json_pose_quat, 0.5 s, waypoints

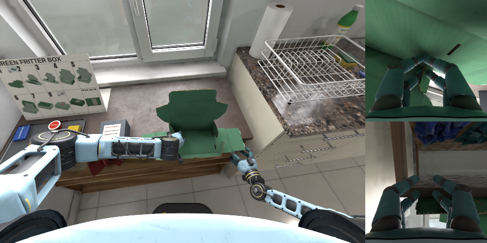R 415 -280 703, 94 14 -30, -14 99 0, 25, tips 19 -20 132, 19 21 131, -19 21 131, -19 -21 131. L 445 34 763, 58 -5 -81, -29 92 -27, 0, tips 17 0 128, 19 -9 130, -19 -7 132, -19 6 129. Base. Head 0 56. Camera 118 0 1398, 56 0 -83, 0 -100 0
{"right": {"position": [0.415, -0.280, 0.703], "rotation": [0.589, -0.059, 0.805, 0.041], "gripper": 0.025, "thumb": [0.019, -0.020, 0.132], "index": [0.019, 0.021, 0.131], "middle": [-0.019, 0.021, 0.131], "ring": [-0.019, -0.021, 0.131]}, "left": {"position": [0.445, 0.034, 0.763], "rotation": [0.294, -0.184, 0.934, -0.085], "gripper": 0.000, "thumb": [0.017, 0.000, 0.128], "index": [0.019, -0.009, 0.130], "middle": [-0.019, -0.007, 0.132], "ring": [-0.019, 0.006, 0.129]}, "base": [0.000, 0.000, 0.000], "head": [0.000, 0.979]}

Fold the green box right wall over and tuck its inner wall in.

{"right": {"position": [0.401, -0.284, 0.751], "rotation": [0.536, -0.033, 0.844, 0.022], "gripper": 0.039, "thumb": [0.019, -0.031, 0.131], "index": [0.019, 0.031, 0.131], "middle": [-0.019, 0.032, 0.131], "ring": [-0.019, -0.031, 0.131]}, "left": {"position": [0.442, 0.034, 0.745], "rotation": [0.290, -0.178, 0.937, -0.075], "thumb": [0.019, -0.007, 0.125], "index": [0.019, 0.009, 0.122], "middle": [-0.019, 0.012, 0.121], "ring": [-0.019, -0.009, 0.122]}}
